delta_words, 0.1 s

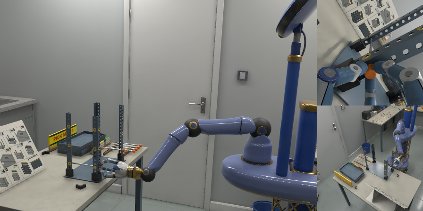R -268 662 1616, -95 2 32, 26 -50 82, 13, tips 0 -13 146, 12 7 146, -14 9 146. Base. Camera 738, 1 20 98, 100 -3 0

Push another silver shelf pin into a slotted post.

R left 1 away 1 open 1t500498499i500499500m500499500 B500500500
